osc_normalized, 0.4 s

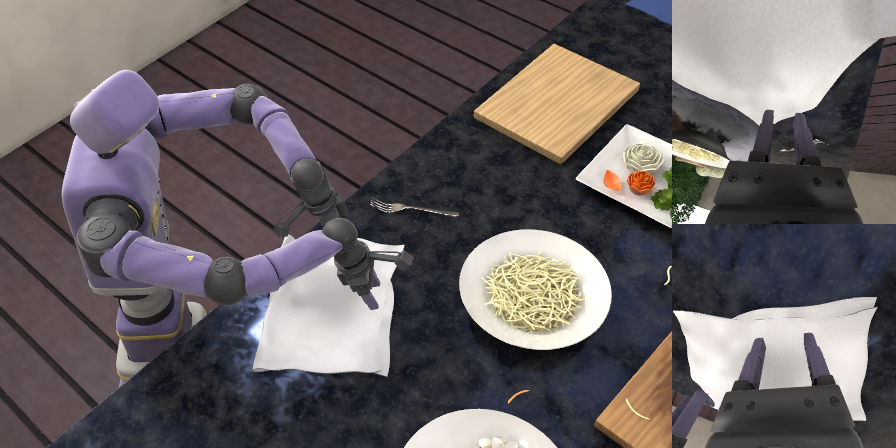R 514 -165 75, 31 -4 -95, -12 -99 0, 44. L 449 -2 63, 28 -6 -96, -30 94 -15, 23. Camera 502 -1168 1440, -3 66 -75, 100 -3 -6

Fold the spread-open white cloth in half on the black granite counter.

[-0.013, 0.039, -0.004, 0.000, 0.000, 0.000, -0.30, -0.169, -0.086, 0.071, -0.218, 0.138, 0.969, 0.19]
